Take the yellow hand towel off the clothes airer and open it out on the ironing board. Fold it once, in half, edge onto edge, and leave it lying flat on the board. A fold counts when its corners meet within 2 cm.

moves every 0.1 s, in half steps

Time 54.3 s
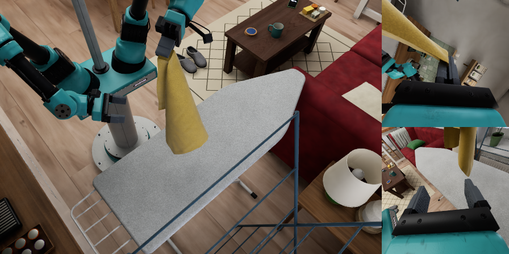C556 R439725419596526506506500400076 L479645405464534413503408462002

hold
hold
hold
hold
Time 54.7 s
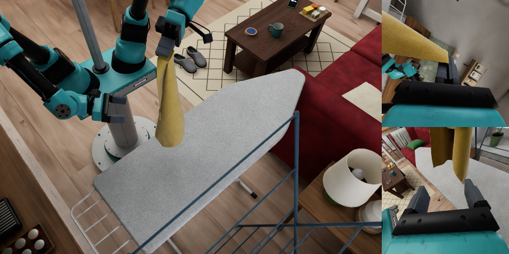C556 R439725419596526506506500400076 L479645405464534413503408462002

hold
hold
hold
hold
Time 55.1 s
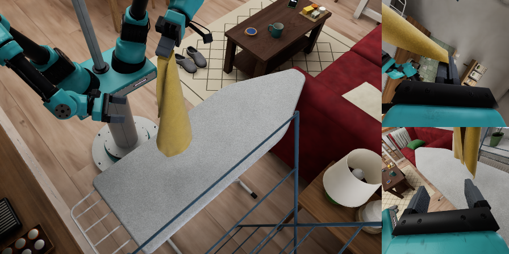C556 R439725419596526506506500400076 L479645405464534413503408462002

hold
hold
hold
hold
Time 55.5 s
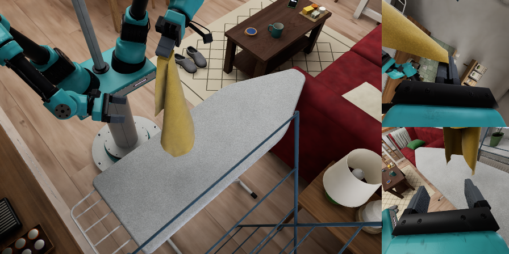C556 R439725419596526506506500400076 L479645405464534413503408462002

hold
hold
hold
hold
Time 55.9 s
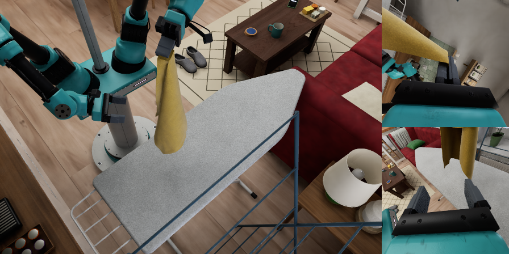C556 R439725419596526506506500400076 L479645405464534413503408462002

hold
hold
hold
hold
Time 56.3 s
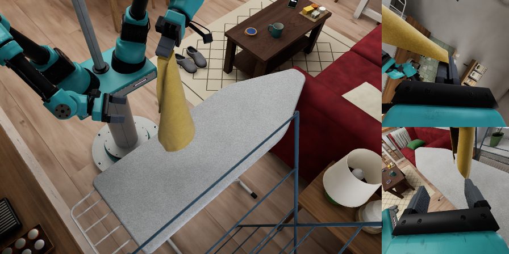C556 R439725419596526506506500400076 L479645405464534413503408462002

hold
hold
hold
hold
